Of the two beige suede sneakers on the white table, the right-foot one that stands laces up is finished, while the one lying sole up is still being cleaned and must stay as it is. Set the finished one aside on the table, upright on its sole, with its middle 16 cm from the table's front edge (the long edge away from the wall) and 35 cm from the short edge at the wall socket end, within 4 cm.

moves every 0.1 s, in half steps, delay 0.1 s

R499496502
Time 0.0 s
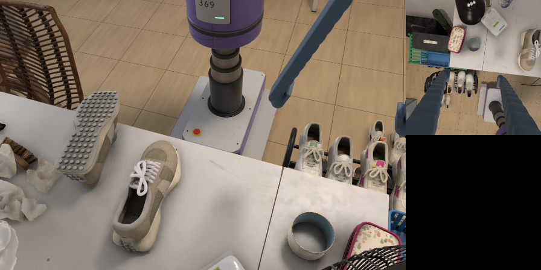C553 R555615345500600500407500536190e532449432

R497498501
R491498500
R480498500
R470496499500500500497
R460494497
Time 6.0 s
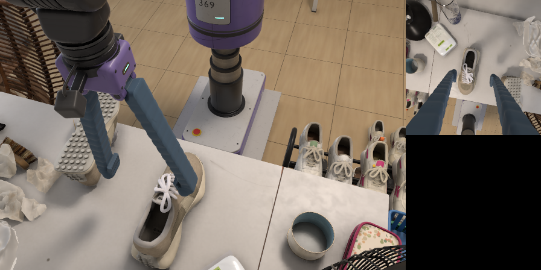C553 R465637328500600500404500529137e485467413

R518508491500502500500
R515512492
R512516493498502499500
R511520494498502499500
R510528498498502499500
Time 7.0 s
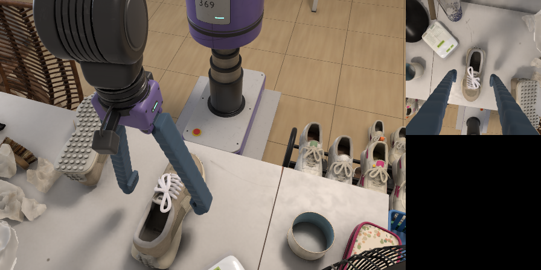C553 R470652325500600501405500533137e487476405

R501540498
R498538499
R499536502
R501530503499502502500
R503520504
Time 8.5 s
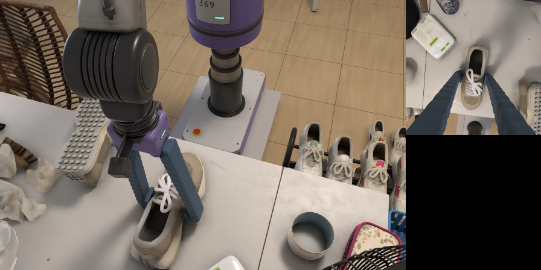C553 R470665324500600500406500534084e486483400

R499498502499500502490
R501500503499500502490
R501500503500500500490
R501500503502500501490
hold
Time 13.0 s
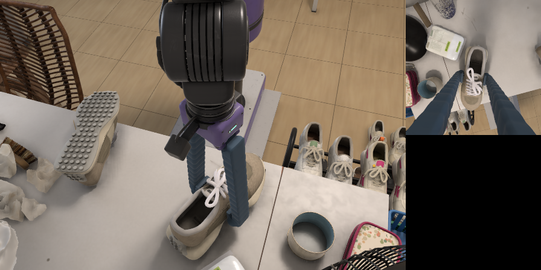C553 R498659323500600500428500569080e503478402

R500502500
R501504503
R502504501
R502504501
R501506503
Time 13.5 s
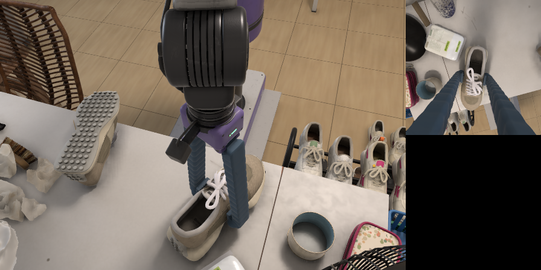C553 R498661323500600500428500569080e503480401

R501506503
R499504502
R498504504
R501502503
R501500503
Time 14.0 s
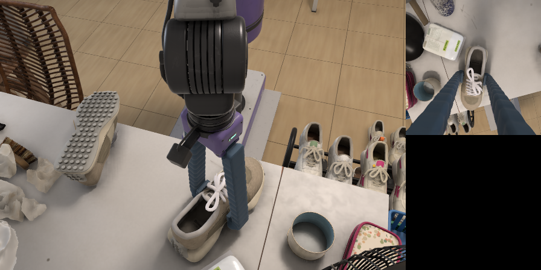C553 R498664323500600500428500569080e503481400

R501498503
R501500503
R501500503
R501500503
hold
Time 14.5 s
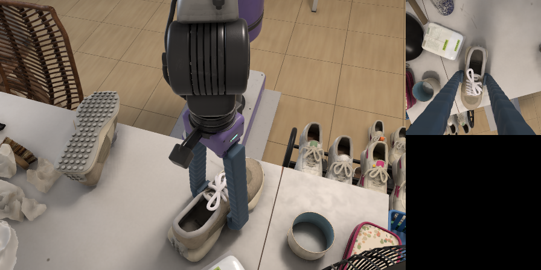C553 R498664324500600500428500569080e503481399

R499494502500500500490
hold
hold
R502494501
hold
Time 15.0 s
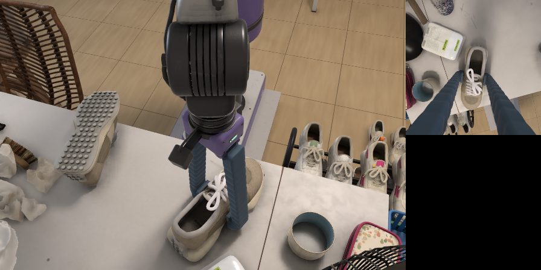C553 R498664323500600500428499569080e503481399

hold
R501496503498500499540
R499496502498500499540
R499496502500500500540
R502498501500500500524
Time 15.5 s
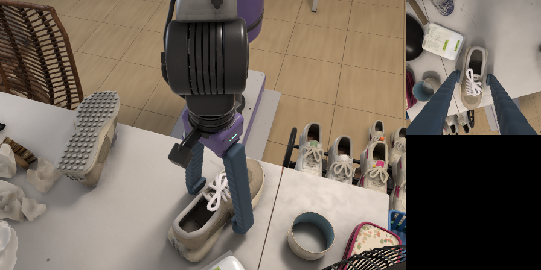C553 R498664323500600500428500569118e503481400

hold
hold
R499494502
R500490500
R500482500
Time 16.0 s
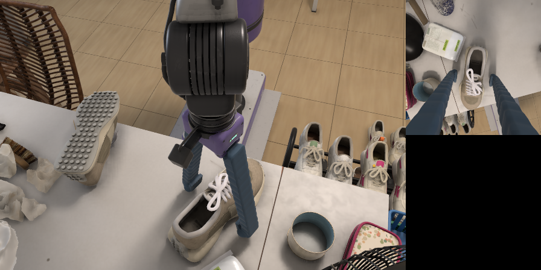C553 R498664323500600500428500569133e503481400

R502468501
R502456501
R502448501
R499444502
R499436502
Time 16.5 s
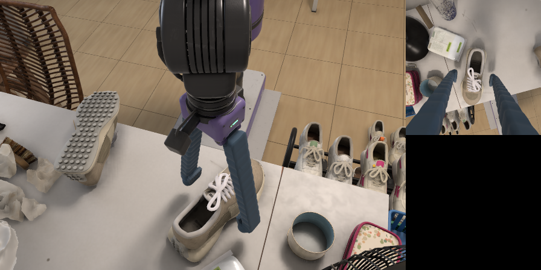C553 R498653323500600499428500569133e503475404

R501430503502500501540
R502430505502500501540
R504432506501500498540
R506436507501500498539
R507440510
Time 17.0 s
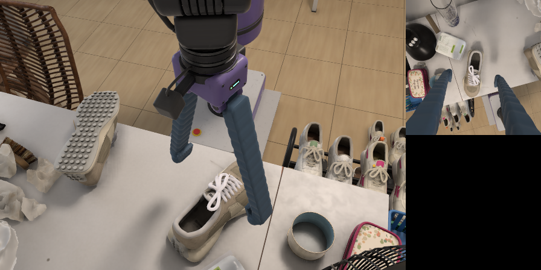C553 R498637324500600499428501569179e504467411

R510444511
R512448517
R514454518
R517460517
R515466516
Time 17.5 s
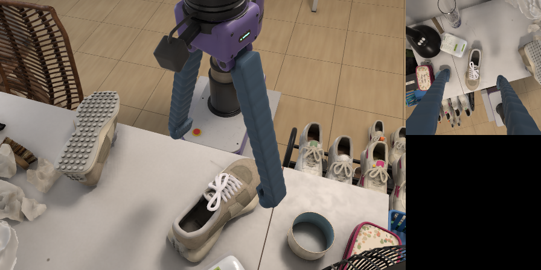C553 R501623327500600499428500569190e505459418

R514472518
R514478518
R515480516
R513486510
R508490506
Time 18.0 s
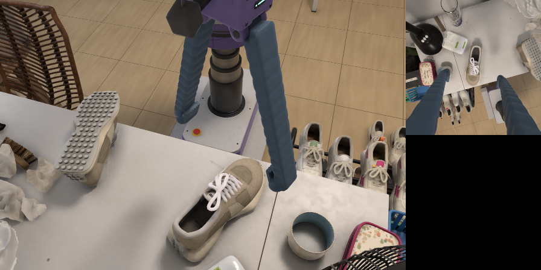C553 R505617331500600500428500569190e507454423

hold
hold
hold
hold
hold
hold
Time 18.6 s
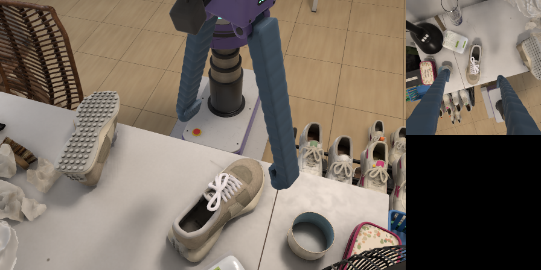C553 R506617332500600500428500569190e508454424

hold
hold
hold
hold
hold
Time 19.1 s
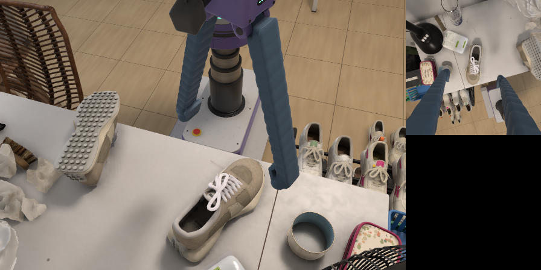C553 R506617332500600500428500569190e508454424

done
